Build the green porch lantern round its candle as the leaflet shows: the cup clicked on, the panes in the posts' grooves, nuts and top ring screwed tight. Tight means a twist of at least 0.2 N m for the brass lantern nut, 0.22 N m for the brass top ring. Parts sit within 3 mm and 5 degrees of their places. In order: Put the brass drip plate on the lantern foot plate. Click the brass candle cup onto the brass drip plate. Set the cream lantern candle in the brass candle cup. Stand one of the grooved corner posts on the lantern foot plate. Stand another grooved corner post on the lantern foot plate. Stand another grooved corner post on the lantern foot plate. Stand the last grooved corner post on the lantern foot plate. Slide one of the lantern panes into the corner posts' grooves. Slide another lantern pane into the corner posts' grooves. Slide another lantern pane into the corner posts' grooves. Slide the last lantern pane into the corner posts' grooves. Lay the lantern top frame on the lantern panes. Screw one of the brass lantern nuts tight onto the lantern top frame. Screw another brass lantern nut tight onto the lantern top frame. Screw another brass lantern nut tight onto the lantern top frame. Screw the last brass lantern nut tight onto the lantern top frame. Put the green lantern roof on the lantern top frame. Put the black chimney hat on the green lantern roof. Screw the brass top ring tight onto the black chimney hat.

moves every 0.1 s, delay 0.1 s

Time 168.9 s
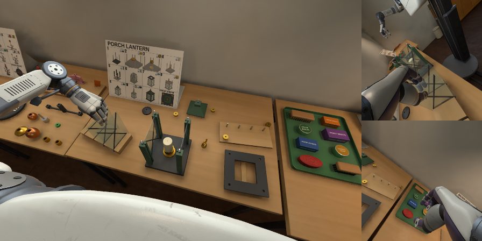C555 R620588296500600500526500597022t515521624i515573625m506543574r490540566l479540559e634549192 L416635343514599494412515545003t515462625i524442625m507445626r490460565l478461560e371571285 E514555

Lt500495500i500505500m500501499
Lt499500500i500505500
Lt500496498i500501499m499504498
L500501500t500492497i499503499m499507498r500500499l501499499
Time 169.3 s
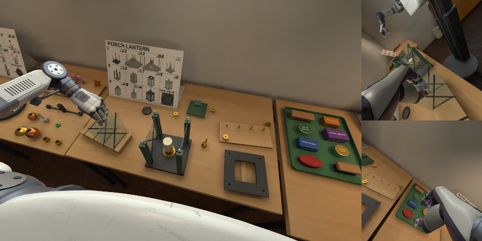C555 R620588296500600500526500597022t515521624i515573625m506543574r490540566l479540559e634549192 L416635343514599494412515545001t515461625i524446626m507445626r490460565l478461560e371571285 E514555

L500496500t501487496i499504498m499508497r500500497l501500497
L500487500t501488496
L500476500i499504498r500500497l501500497
L500476499r500500497l501500497
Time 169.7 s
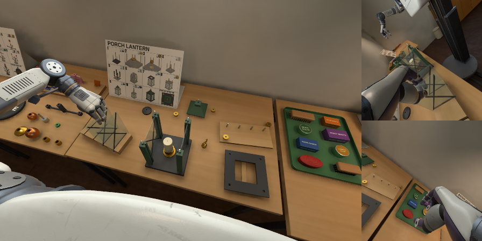C555 R620587296500600500526500597022t515521624i515573625m506543574r490540566l479540559e634549191 L416632343514599493412515545000t515460625i524446625m506447626r490460563l479461557e371571285 E514555

L500486499
Lr500500497l500500498
hold
Li499505498r500499497l500499498
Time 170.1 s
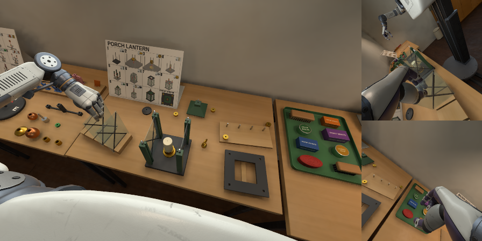C555 R620587296500600500526500597022t515521624i515573625m506543574r490540566l479540559e634549192 L416627343513599493412515545000t515460624i524445625m506447626r490460559l479461554e370568284 E514555

L500496501
L500478506500506500500t500490497l500499498
L500459512500513500500m500506498r499499499l500499499
L500449516500516500500t500491497i499504499
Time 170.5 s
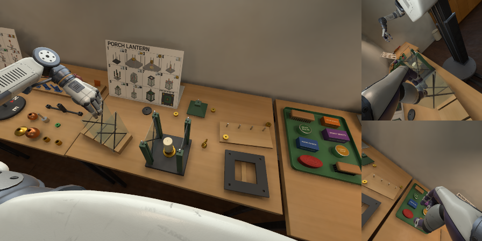C555 R620587296500600500526500597022t515521624i515573625m506543574r490540566l479540559e634549192 L416621344513599492415515550000t515460625i524446625m506447626r491459557l479460552e371569286 E514555

L501448516500516500500m500505498r499499499l500499499
L502457512500514500500r500498499e514495525
L503466508500511501500e508481519
L503472505500509501500e503470513
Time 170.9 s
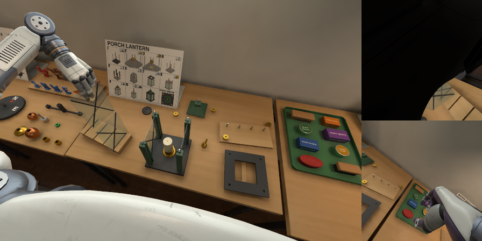C555 R620587296500600500526500597022t515521624i515573625m506543574r490540566l479540559e634549192 L416602350512599490427515567000t515461625i524446626m507448626r490457556l478459551e376569296 E514555

L504473504500508500500e502464511
L507472503500509500500e503461511
Re499502500 L510468502500510500500e506460511
L513467500500511500500e509458509
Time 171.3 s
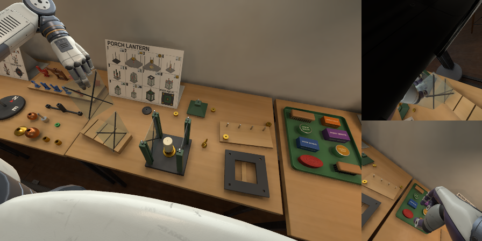C555 R620587296500600500526500597022t515521624i515573625m506543574r490540566l479540559e634549192 L419588351510599489438515577000t515461625i524446625m507448626r490457556l478459551e379551302 E514555

L519464495500512500500e510455508
L527460490500515500500e513455507
L534461484500516500500e515458507
L539466480500516500500e515467506
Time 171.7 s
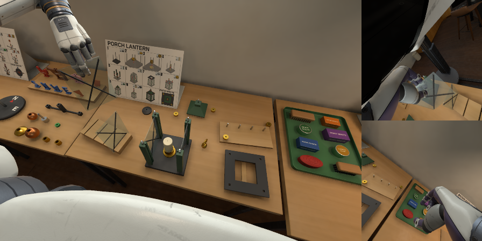C555 R620587296500600500526500597022t515521624i515573625m506543574r490540566l479540559e634549192 L427575349508599488452515586000t515461625i524446625m507448626r490457556l478459551e382537305 E514555

L542471476500517500500e515475507
L543477474500517500500e516482509
L544483471500517500500e517484510
L544489469500517499500e518487511
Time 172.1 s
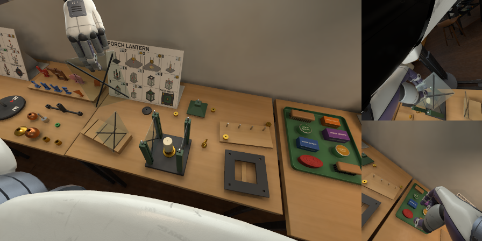C555 R620587296500600500526500597022t515521624i515573625m506543574r490540566l479540559e634550192 L447563337504599487477514596000t515461625i524446625m507448626r490457556l478459551e390524309 E514555

L544495467500517499500e520488512
L545500466500516499500e523489514
L545504465500516500500e527490516
L543509466499517500500e530492517
